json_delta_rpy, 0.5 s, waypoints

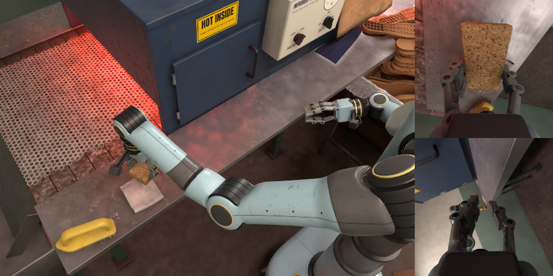R 415 -114 47, 60 77 -23, -37 0 -93, 20. L 560 454 66, -1 0 -100, -95 -32 1, 60. Camera 38 615 934, 47 -36 -81, -61 -79 0

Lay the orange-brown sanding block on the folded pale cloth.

{"right": {"position": {"x": -0.2, "y": 0.1, "z": -0.2}}, "left": {"position": {"x": 3.4, "y": 54.2, "z": -22.3}, "rotation": {"roll": 0.1, "pitch": -0.1, "yaw": -17.0}, "grip": 0.48}}
